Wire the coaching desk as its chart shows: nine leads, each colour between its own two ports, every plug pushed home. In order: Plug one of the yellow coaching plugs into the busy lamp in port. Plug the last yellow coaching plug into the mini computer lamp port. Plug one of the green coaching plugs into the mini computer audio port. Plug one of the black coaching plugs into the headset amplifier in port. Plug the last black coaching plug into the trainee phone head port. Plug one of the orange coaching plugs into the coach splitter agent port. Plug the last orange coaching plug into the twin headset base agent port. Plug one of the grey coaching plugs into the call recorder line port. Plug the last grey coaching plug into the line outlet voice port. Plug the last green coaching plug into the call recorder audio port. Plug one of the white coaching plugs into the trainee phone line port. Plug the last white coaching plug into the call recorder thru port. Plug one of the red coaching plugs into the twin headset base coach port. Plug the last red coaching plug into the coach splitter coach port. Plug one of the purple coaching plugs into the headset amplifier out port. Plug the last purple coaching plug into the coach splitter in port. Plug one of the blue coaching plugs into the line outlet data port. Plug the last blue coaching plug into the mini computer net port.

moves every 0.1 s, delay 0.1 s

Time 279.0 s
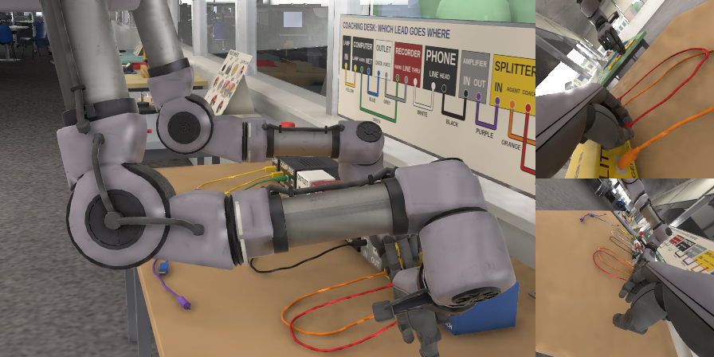C515 R547599431516596524484478596029t515525625i522569626m505569625r489540566l473538560e469549402 L556613509522596482481523596006t516463624i521442626m505442625r488459557l472461552e467550530

L514497506
L511498506500501499500
hold
L511498505501500498500
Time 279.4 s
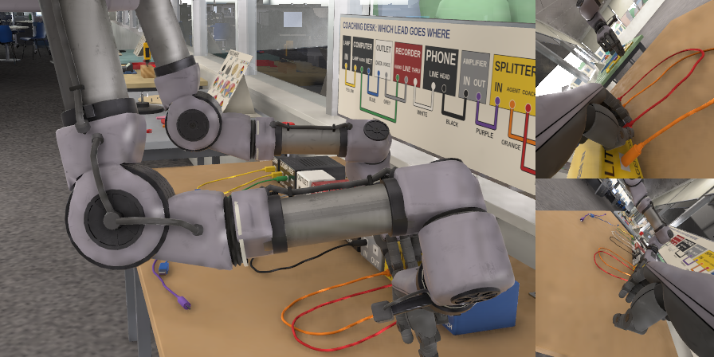C515 R547599431515596524484478596029t515525625i522569626m505569625r489540566l473538560e469549402 L557612510521596480485523596006t516462623i521441626m505442625r488458556l472460551e471549532

hold
hold
hold
L506498502501495499500
L502498500501491499500t502477490i499515494m500511495r500499500
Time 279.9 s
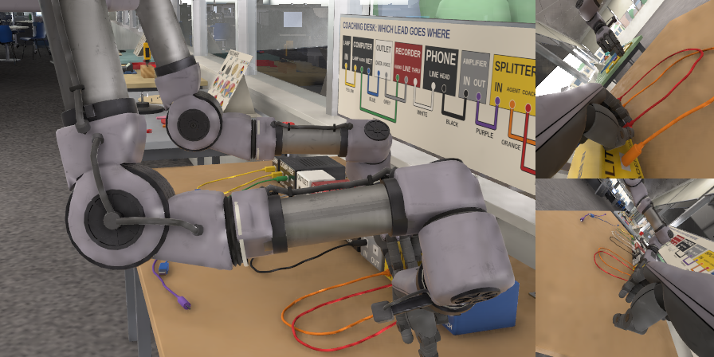C515 R547599431515596524484478596029t515525625i522569626m505569625r489540566l473538560e469549402 L557612510521596480486523596006t517462623i521441626m505442625r488458556l472460551e471549532

L502499500501492499500t501492497i500505498m500504498r500499500
Lt501500500i500499500m500500499r500501500
L503499501500499499500t501500500i500499500m500500499r500501500
Lt501500500i500499500m500500499
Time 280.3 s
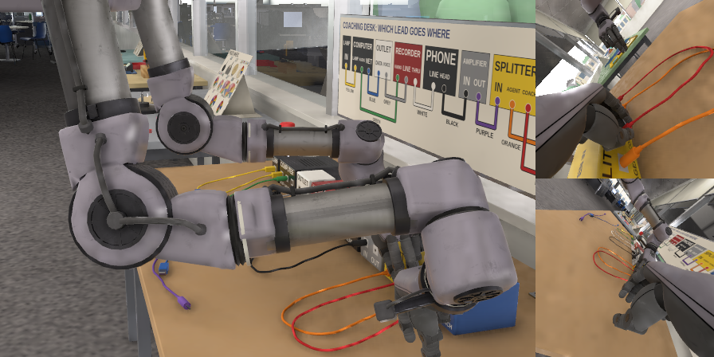C515 R548599431516596525484478596029t515525625i522569626m505569625r489540566l473538560e469549402 L557612509523596483477522595008t516464624i522441626m505441625r488457556l472460551e467550530

Lt500500499i500499500m500499500
Lt500502499i500497500m500497500
Lt499507499i501492499m500493500r500501503l500501502
Lt498510500i501493499m500493500r500501505l500501504
